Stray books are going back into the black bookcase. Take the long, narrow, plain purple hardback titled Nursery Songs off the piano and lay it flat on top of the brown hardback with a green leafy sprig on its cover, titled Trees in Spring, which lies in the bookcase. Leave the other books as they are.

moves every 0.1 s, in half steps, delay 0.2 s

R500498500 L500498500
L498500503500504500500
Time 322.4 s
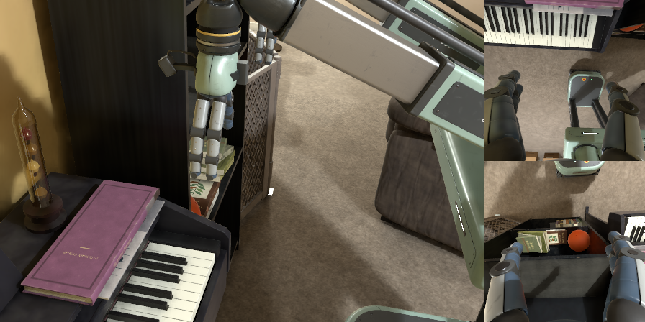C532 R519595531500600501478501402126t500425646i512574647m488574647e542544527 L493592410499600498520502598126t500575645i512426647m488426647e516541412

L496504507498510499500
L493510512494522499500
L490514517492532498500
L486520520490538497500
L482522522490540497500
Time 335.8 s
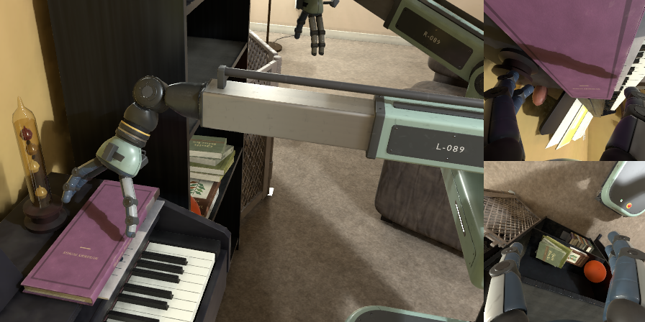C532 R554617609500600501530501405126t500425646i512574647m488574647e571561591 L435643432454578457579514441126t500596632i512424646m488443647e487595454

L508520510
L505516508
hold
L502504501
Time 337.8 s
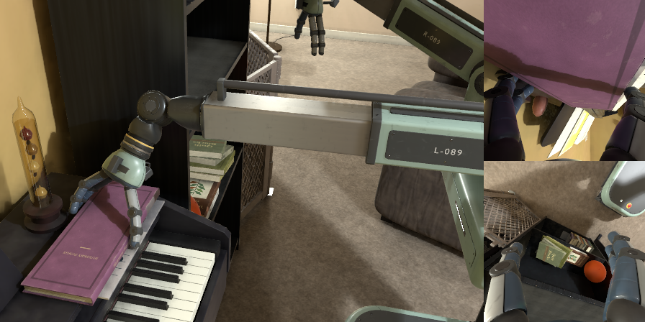C532 R554617609500600501530501405126t500425646i512574647m488574647e571561591 L436651435455577456578511439126t500596632i512424646m488443647e487602456

L500500500
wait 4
Lt500495504i500503500m500514500
Lt500494505
Li500503500m500515500
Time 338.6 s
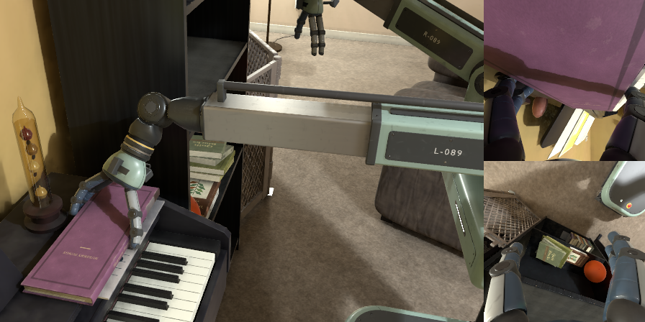C532 R554617609500600501530501405126t500425646i512574647m488574647e571561591 L436652435455578456578511439126t500596632i512424646m488443647e487603456

Lt500489508i500505500m500519499
Lt500483510i500506500m500522499
Lt500481511i500506500m500522499
Lt500480511i500507500
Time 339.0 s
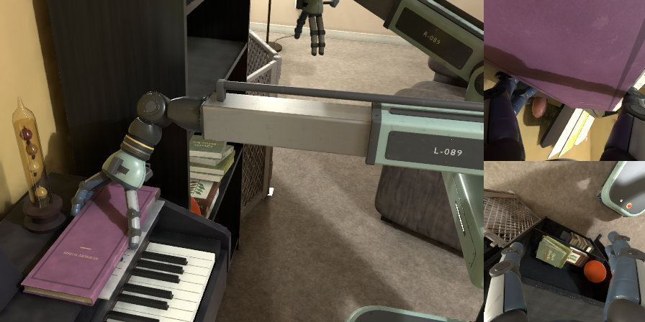C532 R554617609500600501530501405126t500425646i512574647m488574647e571561591 L436652435455578456579511439126t500594635i512430646m488449647e487603457

R498498499 Li500508500
Li500508500
hold
L500504500500502500500t500497502
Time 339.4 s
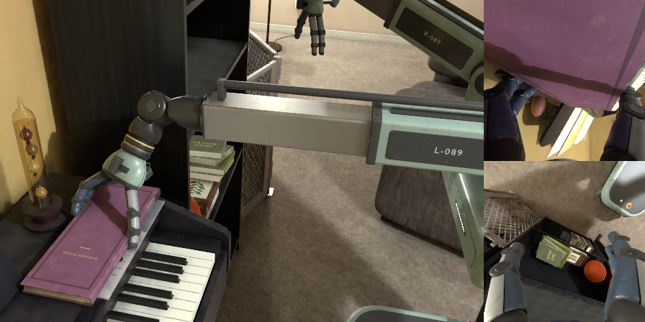C532 R554617609500600501530501405126t500425646i512574647m488574647e571561591 L436651435455577456579512440126t500591637i512437646m488448647e487602457

Lt500493504i500508502
Lt500489507i500511502
Lt500482510i500513502
L501504498i500502503m500491500
Lt500481511i500505504m500487499
Li500508505m500485499
Lt500483509i500509505m500489498
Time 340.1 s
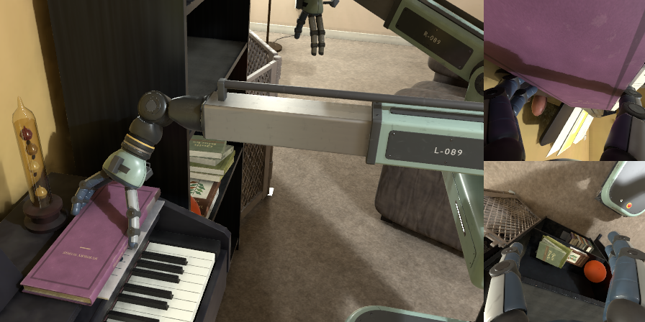C532 R554617609500600501530501405126t500425646i512574647m488574647e571561591 L436651435454577455579512440126t500591637i512436647m488446647e487602457

Lt500482509i500509505m500501500
Li500506504m500508501
hold
hold
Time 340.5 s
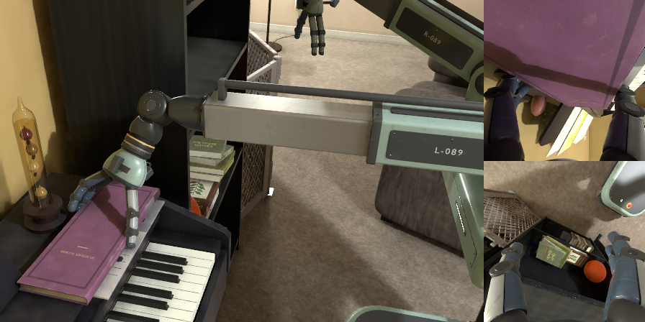C532 R554617609500600502530501405126t500425646i512574647m488574647e571561591 L436651434455577455579511440126t500586640i512429648m488437646e487602457

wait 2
Lt500510493i500494496m500507500
Lt500515488i500492494m500510500
Lt500518484i500492494m500512500
Li500499498m500511500
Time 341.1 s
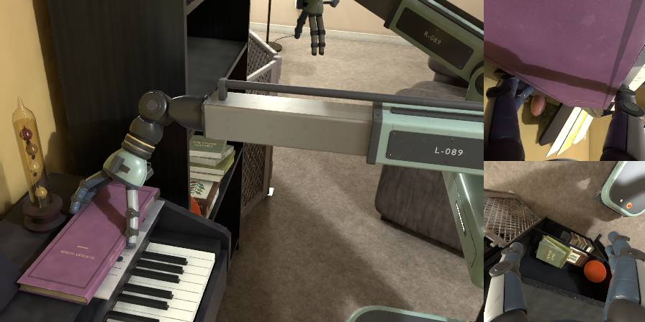C532 R554617609500600502530501405126t500425646i512574647m488574647e571561591 L436651434455577456579512440126t500589638i512426647m488444646e487602456

Lt500506495i500504502m500509501
Lt500499501i500506503m500507502
Lt500497504i500505503m500504503
Lm500502503
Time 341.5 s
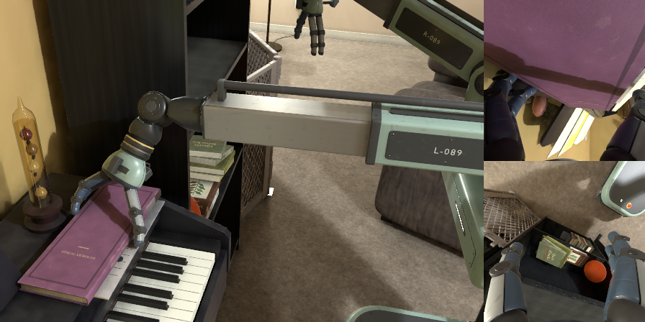C532 R554617609500600501530501405126t500425646i512574647m488574647e570561591 L435651435454577456579512439126t500604625i512423644m488448646e487603457

Lt500498502m500500502
Lm500499501
Lm500498498
Lm500498497
Lm500495495
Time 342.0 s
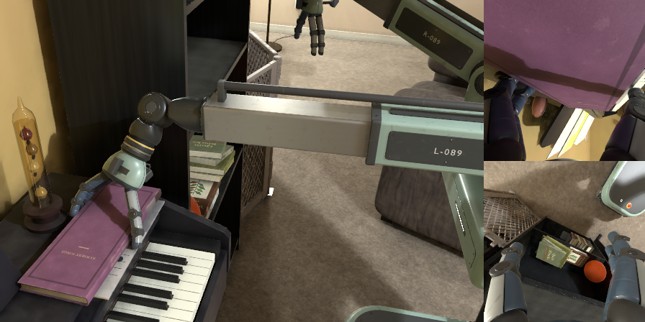C532 R554617609500600501530501405126t500425646i512574647m488574647e571561591 L436652435454577456579512439126t500600629i512427646m488445649e487603456

Lm500496495
Lm500499498
Lt500498501i500499500m500502501
Lt500497502m500503503
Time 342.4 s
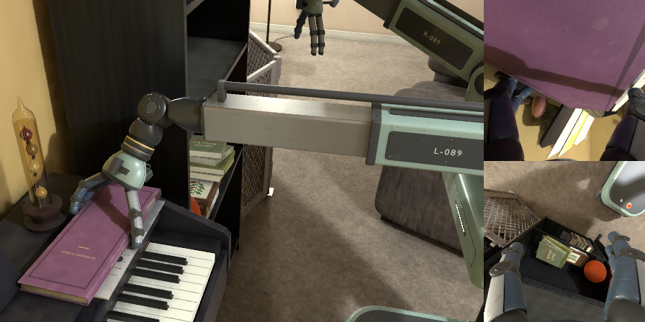C532 R554617609500600501530501405126t500425646i512574647m488574647e571561591 L436652435454577456579512439126t500600629i512427646m488442644e487603456

L501496498503500499500t500497502
Lt500498502
L502494497505500499500
L503494495507502497500t500499501
L504494493508502495500
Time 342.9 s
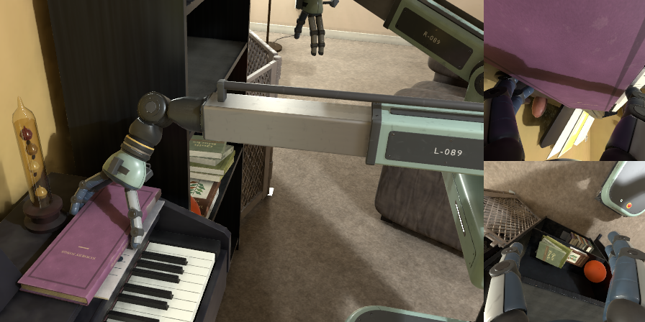C532 R554617609500600501530501405126t500425646i512574647m488574647e571561591 L436652435455578457579512439126t500597631i512426646m488444646e487602456

L504496493508502495500
L504498493509500494500m500501501
L504498493510500495500
L504498493510500495500m500503501
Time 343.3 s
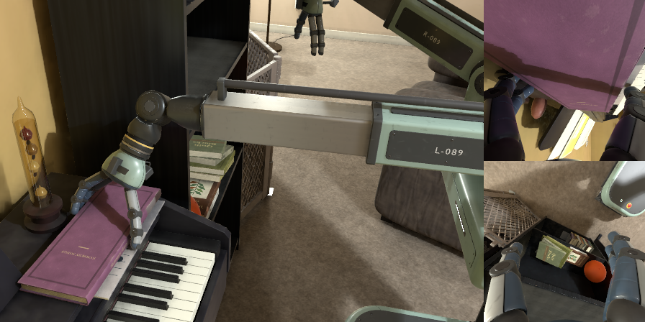C532 R554617609500600501530501405126t500425646i512574647m488574647e571561591 L436651434456580460578513439126t500596632i512426646m488444646e487601454

L506498494510502495500m500505501
L506498494510502495500m500508501
L504500493509500494500m500510501
L504500493m500512501
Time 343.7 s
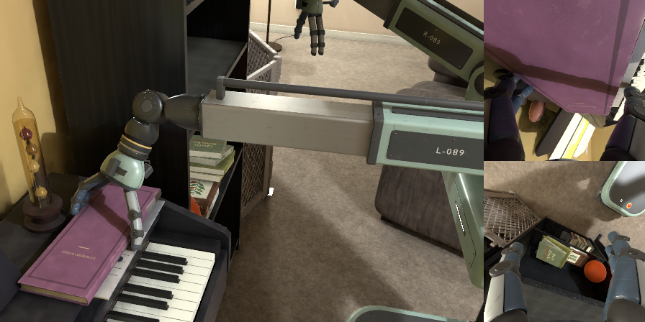C532 R554617609500600501530501405126t500425646i512574647m488574647e571561591 L437651433458584465579514440126t500596632i512426646m488442647e487599451

hold
L502500497501500498500
L502500497501500498500m500506500
Lm500503500
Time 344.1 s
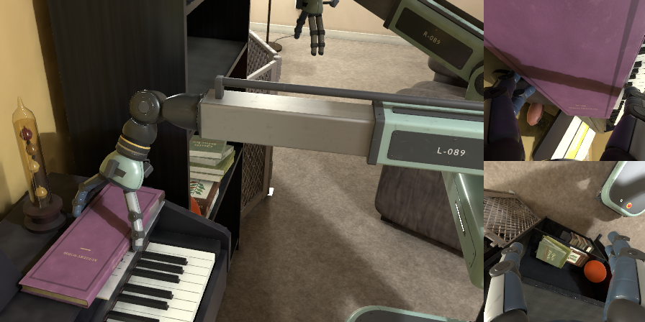C532 R554617609500600501530501405126t500425646i512574647m488574647e571561591 L437651433460586468579514440126t500596632i512426646m488446647e486598449

Lm500501499
Lm500498499
Lt500494505i500506501m500521500
Lt500497502i500514503m500523500
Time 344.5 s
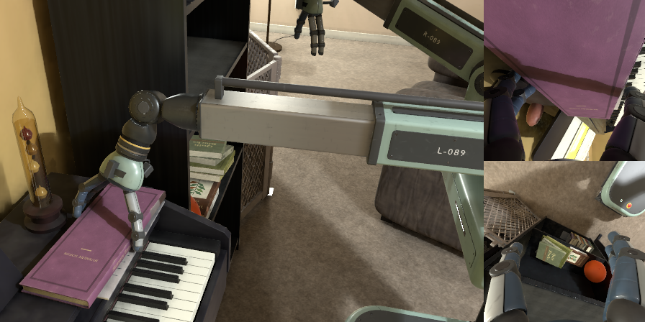C532 R554617609500600501530501405126t500425646i512574647m488574647e571561591 L438651433460586468579514440126t500596632i512426646m488446646e486598448

Li500514503m500521500
Lt500495503i500513502
Lt500488508i500511501
Lt500483511i500509500
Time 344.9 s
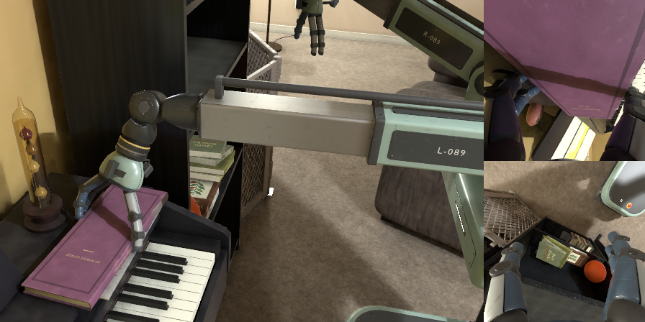C532 R554617609500600501530501405126t500425646i512574647m488574647e571561591 L438651433460586468579514440126t500596633i512439649m488453647e486597448

Lt500484510i500508499
Lt500484510i500509500
Lt500484510i500511500
hold
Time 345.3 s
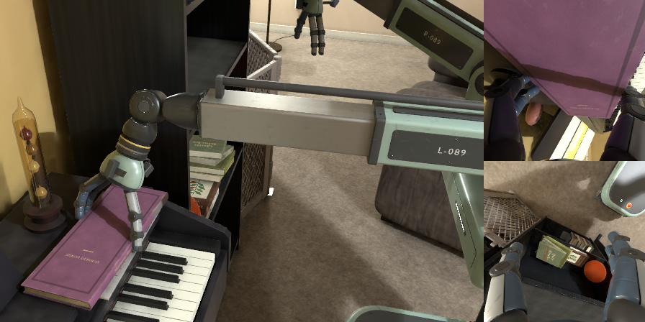C532 R554617609500600501530501405126t500425646i512574647m488574647e571561591 L438651432461586468579514440126t500593635i512444649m488453647e486597448

hold
Lt500511491i500497500m500487500
Lt500514487i500495500m500483499
L498504499t500512489i500493500m500480497
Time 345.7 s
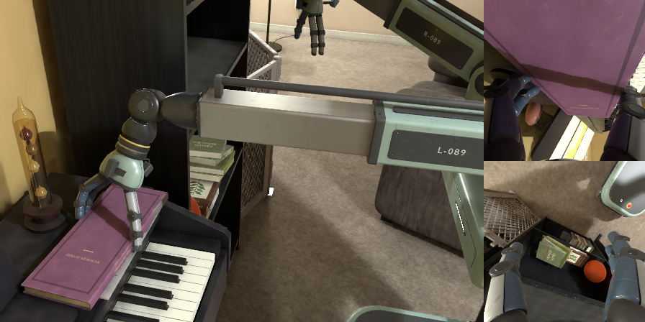C532 R554617609500600501530501405126t500425646i512574647m488574647e571561591 L438650432461586467579513441126t500594635i512445648m488453647e486597449

Lm500492499
Lt500501498i500500499m500503500
Lt500494505i500503499m500508502
L500498500t500491507i500504499m500507501
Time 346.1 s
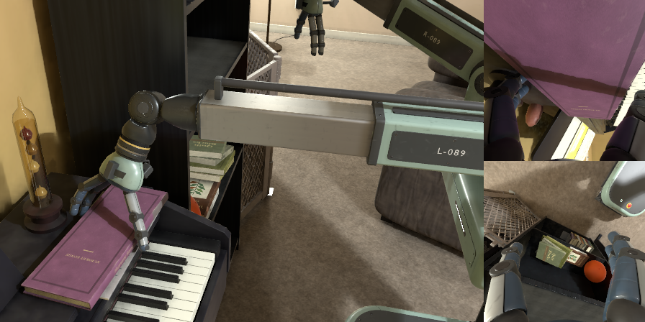C532 R554617609500600501530501405126t500425646i512574647m488574647e571561591 L438651432461586468579514440126t500606624i512438648m488435645e486598448

Lt500491508i500502499
Lt500494505m500502500
Lt500496503
Lm500501500
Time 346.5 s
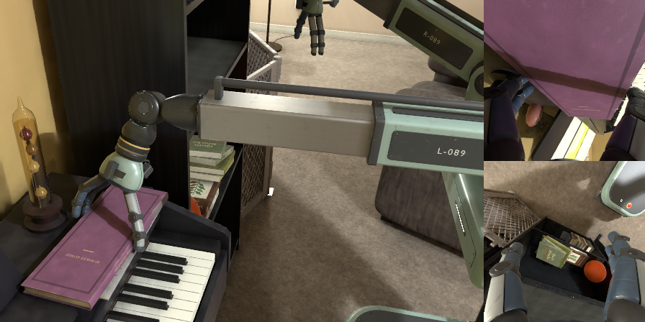C532 R554617609500600502530501405126t500425646i512574647m488574647e571561591 L438651432461586468579514440126t500598631i512443647m488443647e486598448

Lt500494504
Lt500489507
Lt500486509
Lt500486509
L500500500503502499500t500487508i500503500
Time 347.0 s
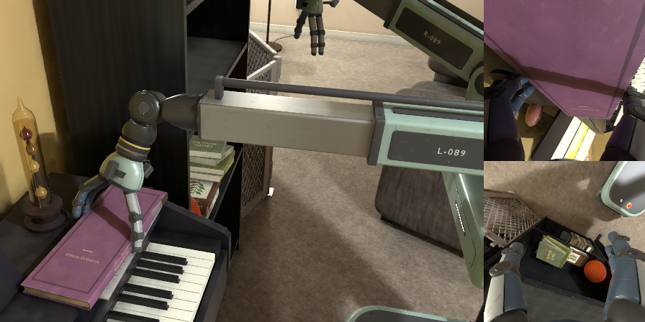C532 R554617609500600502530501405126t500425646i512574647m488574647e571561591 L438651432461586468579514440126t500592635i512441647m488444646e486598448

L500500500t500486508i500507500
L499500497505504499500i500511500
L499502497507504497500t500489507i500514501
L500502496507506497500t500491505i500519501m500502500
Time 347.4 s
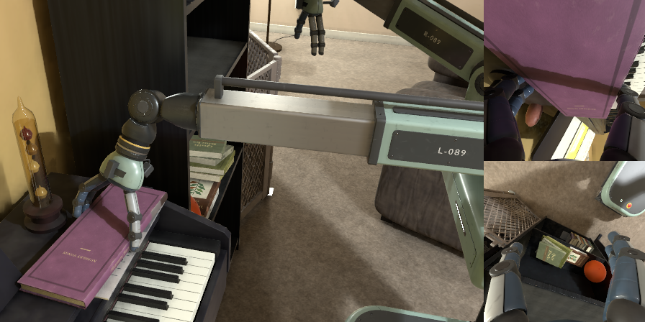C532 R554617609500600502530501405126t500425646i512574647m488574647e571561591 L438651432462587468579513440126t500587639i512438646m488443646e486597448

L502502497505506496500
L503502495505508496500
L503502495505506496500
L505502496507506497500t500509493i500506503m500501501
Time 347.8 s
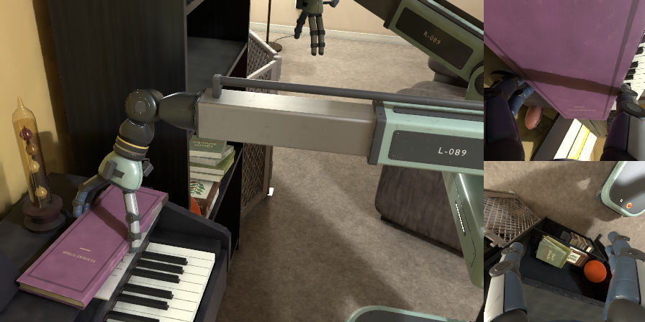C532 R554617609500600501530501405126t500425646i512574647m488574647e571561591 L438651432464589471578512439126t500588639i512439645m488444646e485596446

Lt500512490i500508504
L502502497t500513489i500511505
Lt500505496i500511503
Lt500497502i500511501
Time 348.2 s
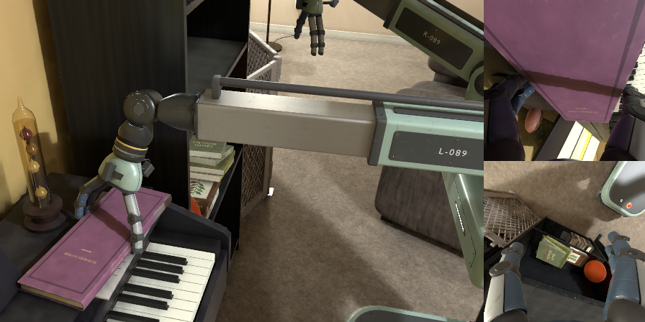C532 R554617609500600501530501405126t500425646i512574647m488574647e571561591 L439651432464590474577513438126t500597632i512442647m488445647e485596445

Lt500494505i500509500m500499500
Li500504498
Li500499497
Lt500489508i500509499m500513499
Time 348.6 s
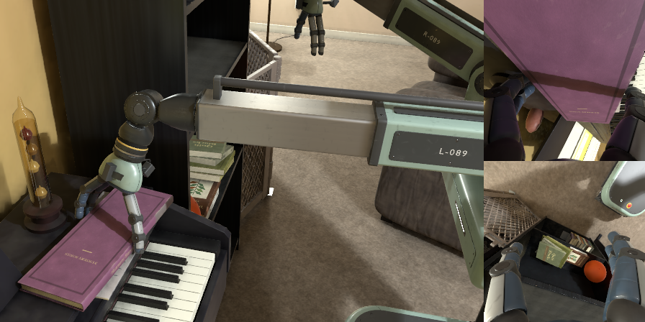C532 R554617609500600501530501405126t500425646i512574647m488574647e571561591 L439651432464590475577514437126t500596632i512445648m488444647e485596444

Lt500497503i500517500m500516500
Lt500495504i500519501
Lt500491506m500516499
Lt500486509i500516500m500520498
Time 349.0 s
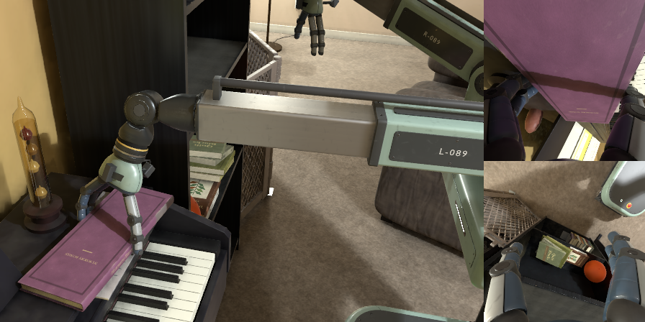C532 R554617609500600501530501405126t500425646i512574647m488574647e571561591 L439651432464590475577513437126t500595634i512446646m488452647e485596444

Lt500482511m500523498
Lt500481512m500523498
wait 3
L501500498
L501498498
L501494498
L503492499
L503488499
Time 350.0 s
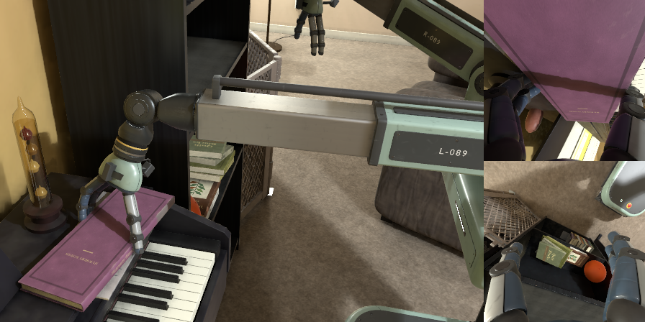C532 R554617609500600501530501405126t500425646i512574647m488574647e571561591 L439651432465590475577513437126t500596634i512448647m488455647e485596444

L503486499
L501486498500502500500
L499486497
L500486496t500501499m500502499
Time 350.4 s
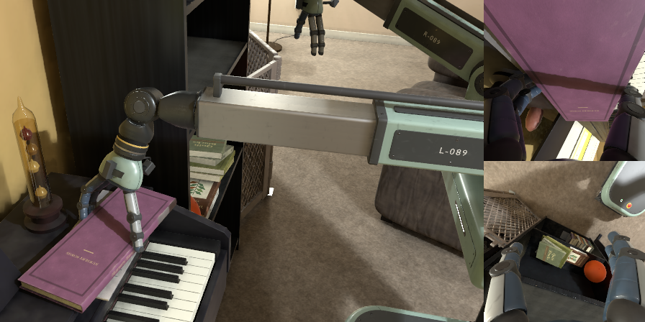C532 R554617609500600501530501405126t500425646i512574647m488574647e571561591 L439650432465590475577513438124t500594635i512450647m488457647e485595444

L500490496t500509493m500496499
L499488497t500516487m500488499
L498486499t500511491m500494500
Lt500503497m500499500
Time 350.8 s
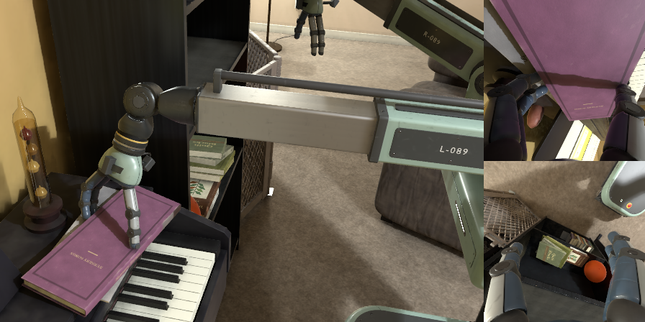C532 R554617609500600501530501405126t500425646i512574647m488574647e571562591 L439648432465590475577512437111t500591637i512460647m488464646e485593444

Lt500498502
Lt500496504
Lt500495504m500502500
hold
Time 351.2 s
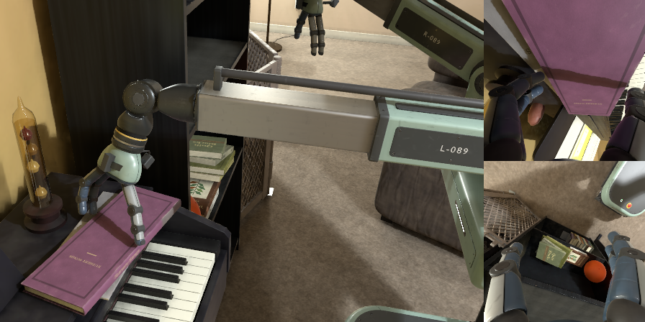C532 R554617609500600501530501405126t500425646i512574647m488574647e571561591 L439646431465590475576512437121t500599630i512462646m488459646e485591444

hold
L505498496500496500500t500499501
L508498491500492500500
L510496483501486498500
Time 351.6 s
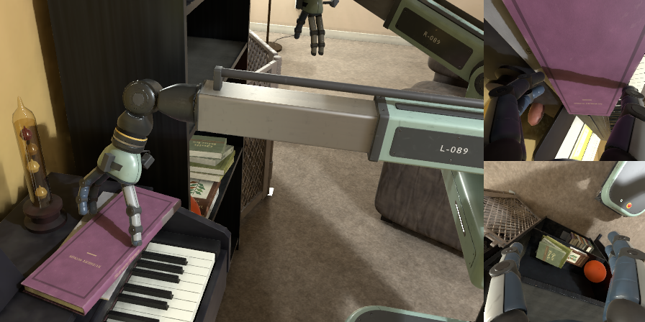C532 R554617609500600501530501405126t500425646i512574647m488574647e571561591 L439646432465590475576513437116t500594634i512463646m488461646e485591444

L512494477501484498500
L515494472501480498500t500501499
L515494472501480498500
L516496474499482497500
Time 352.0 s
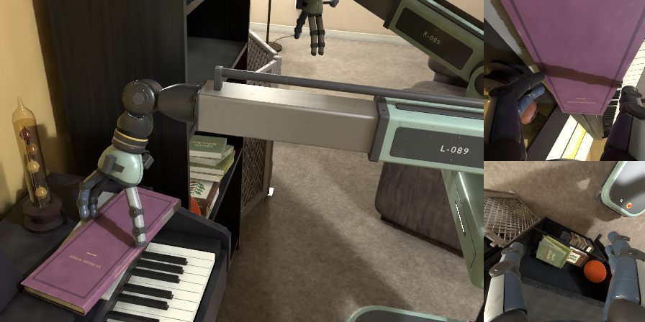C532 R554617609500600501530501405126t500425646i512574647m488574647e571561591 L441646429467590473581512443115t500594635i512463646m488461646e485591443

L511496481499486497500
L507498488
hold
L502498497500498500500
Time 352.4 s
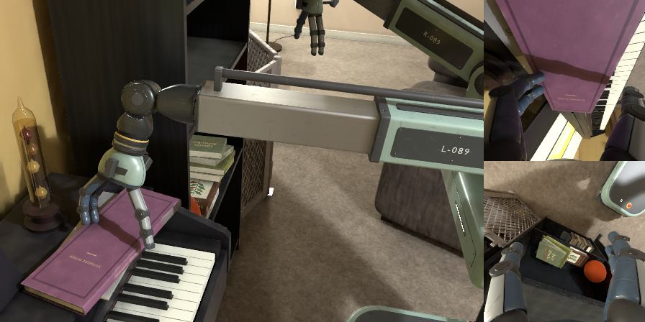C532 R554617609500600501530501405126t500425646i512574647m488574647e571561591 L443645425471591470586511451116t500595634i512463646m488461646e485590441

hold
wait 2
Lt500494504i500481500m500483500
Li500484500m500485500
Li500484500m500486500
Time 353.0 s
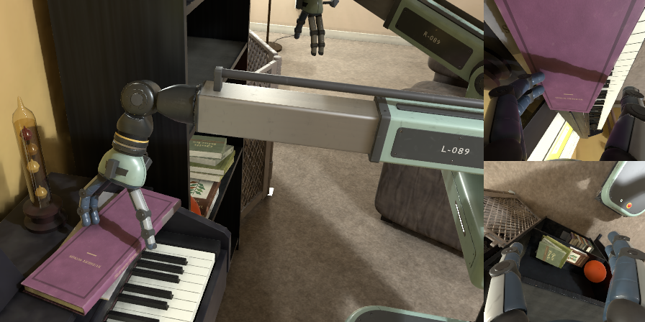C532 R554617609500600502530501405126t500425646i512574647m488574647e571561591 L443645424471591469587511452116t500595634i512463646m488461646e485590441

Li500489500m500490500
Li500491501m500492501
Li500492501m500493501
Lt500499501i500492500m500493500
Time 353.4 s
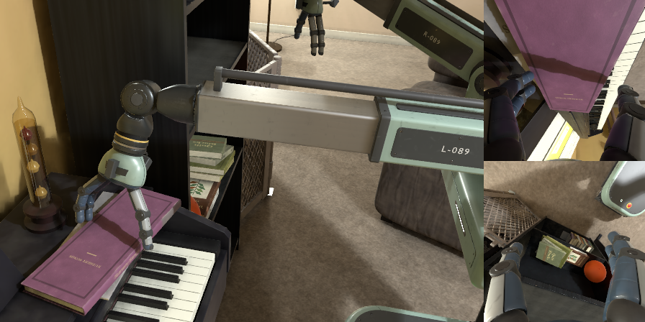C532 R554617609500600502530501405126t500425646i512574647m488574647e571561591 L443645424471591469587511452126t500589637i512444647m488444647e485590441

Li500492499m500492500
Li500491498m500492499
Li500492498
Li500493499
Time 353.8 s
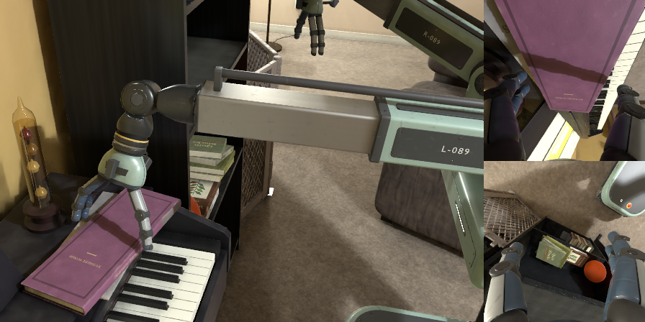C532 R554617609500600502530501405126t500425646i512574647m488574647e571561591 L443645424471591469587511452126t500589638i512434647m488435647e485590441

Li500494499
Li500495499
hold
L500500500
L500504500
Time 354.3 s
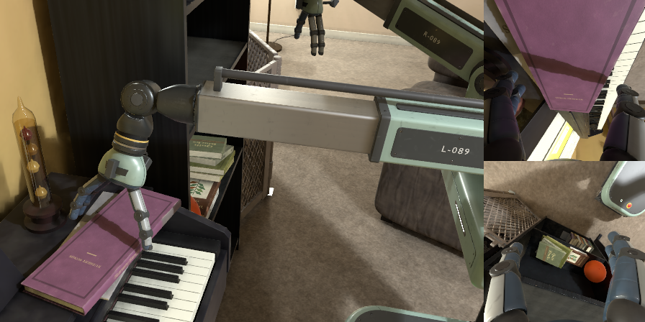C532 R554617609500600502530501405126t500425646i512574647m488574647e571561591 L443645424471591469587511452126t500588638i512422645m488430647e485590441

L499508497
L499512497
L500516496
L501518498
L501520498
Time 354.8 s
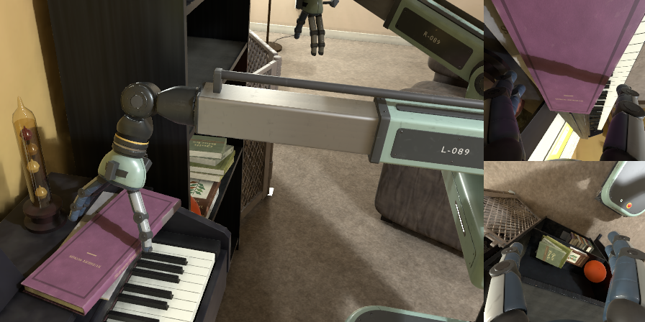C532 R554617609500600501530501405126t500425646i512574647m488574647e571561591 L443646424471591469587511452126t500588638i512421645m488430647e485591440

L500518500
L500516500
L500512500
L501508498
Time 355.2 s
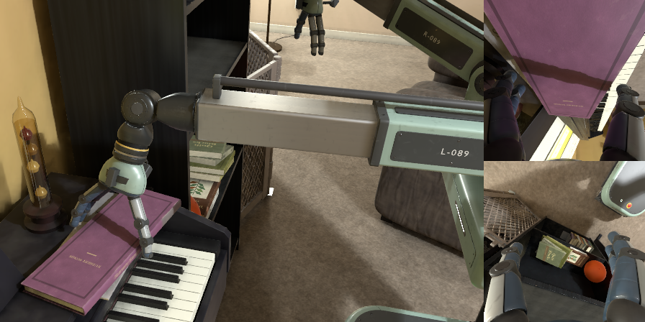C532 R554617609500600501530501405126t500425646i512574647m488574647e571561591 L443650424472591469587511452126t500588638i512421645m488430647e485594440

L501504498
hold
hold
hold
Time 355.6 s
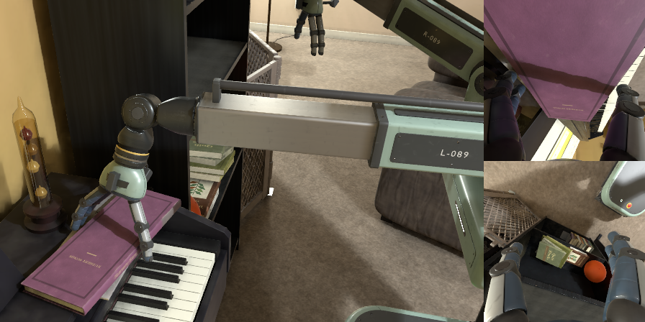C532 R554617609500600501530501405126t500425646i512574647m488574647e571561591 L443652424471591469587511452126t500588638i512421645m488430647e485596440

Lt500491505
hold
hold
hold
hold
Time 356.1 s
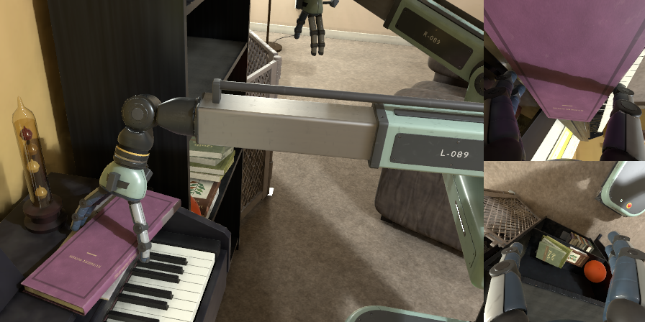C532 R554617609500600501530501405126t500425646i512574647m488574647e571561591 L443652424471591469587511452126t500581643i512421645m488430647e485596440

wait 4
L499502502
L501504503
hold
hold
hold
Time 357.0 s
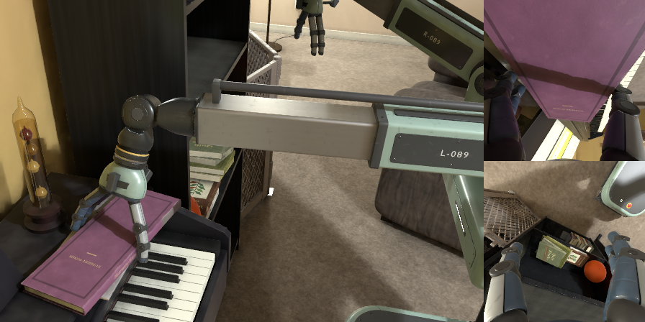C532 R554617609500600502530501405126t500425646i512574647m488574647e571561591 L443652424471591469587511452126t500580643i512421645m488430647e485596440

Lt500498501
hold
Lt500503498i500505501m500509501
Lt500504498i500513504m500518504
Lt500495502i500517505m500518503
Lt500496501i500500501m500507500
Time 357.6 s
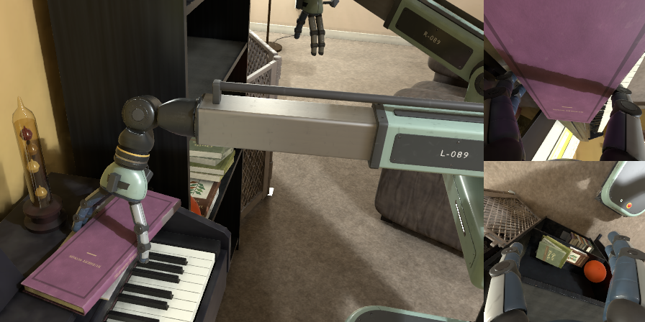C532 R554617609500600502530501405126t500425646i512574647m488574647e571561591 L443652424471591469587511452126t500581643i512424645m488434647e485596441

Lt500488505i500505500
Lt500484506i500507501m500517501
Lt500487505i500509501m500520502
Li500507501m500521502
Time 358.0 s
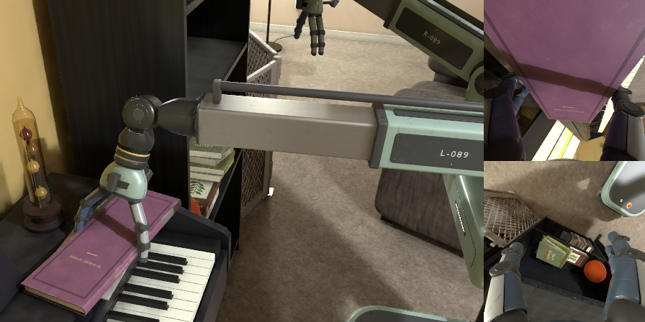C532 R554617609500600502530501405126t500425646i512574647m488574647e571561591 L443652424471591469587511452126t500578643i512428647m488438647e485596440

Li500505501
Li500503501
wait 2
L500500500
L500498500
L500496500
L500492500
L500490500
L500488500
L500486500i500503500
L498486499
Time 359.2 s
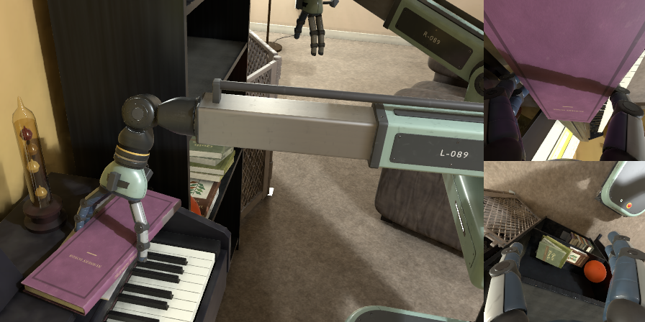C532 R554617609500600502530501405126t500425646i512574647m488574647e571561591 L443652424472591469587511452125t500577644i512431646m488439647e485596441

hold
hold
hold
L503492499
